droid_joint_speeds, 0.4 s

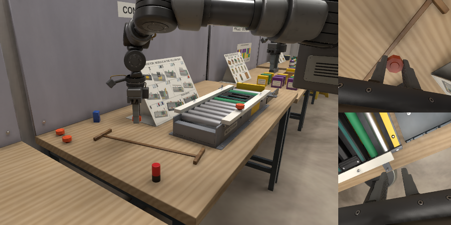R joints 126 51 -120 130 -75 15 -15, 410 -340 1046, 0 0 -100, 0 -100 0, 30. L joints 99 51 -116 84 -72 7 -9, 542 457 918, 0 1 -100, 74 -67 -1, 30. Torso joints 756. Base. Camera -114 916 1214, 69 -65 -33, -69 -73 1

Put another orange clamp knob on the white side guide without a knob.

[0.03, 0.00, 0.01, 0.00, -0.01, 0.03, 0.00, 0.73, 0.13, -0.39, 0.00, 0.40, 0.00, 0.02, 1.58, 1.00, -0.012, 0.000, 0.000, 0.000]
